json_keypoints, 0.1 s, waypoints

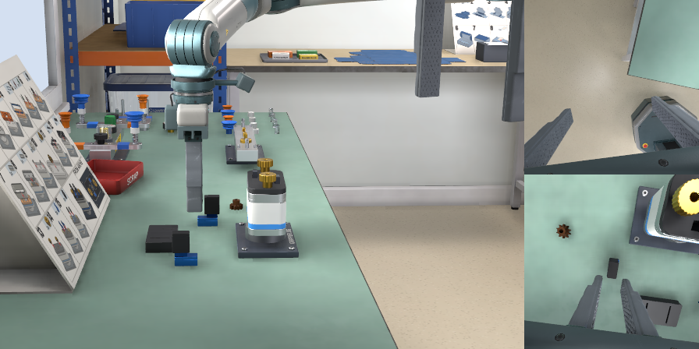R 696 -200 42, 0 0 -100, 34 94 0, 31. L 622 403 307, 0 0 -100, 0 -100 0, 128. Base. Camera 1125 1062 439, -39 -89 -26, -92 40 1
{"right": {"points": [696.6, -199.6, 162.1, 687.5, -223.4, 42.1, 704.8, -175.9, 42.0]}, "left": {"points": [622.3, 403.3, 427.2, 622.1, 329.1, 307.3, 621.9, 477.1, 307.0]}, "base": [0.0, 0.0, 0.000]}

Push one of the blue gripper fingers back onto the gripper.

{"right": {"points": [695.9, -199.5, 141.1, 687.5, -223.3, 21.1, 704.8, -175.8, 21.1]}, "left": {"points": [622.2, 403.4, 427.0, 622.1, 329.3, 307.1, 622.0, 477.3, 306.9]}}
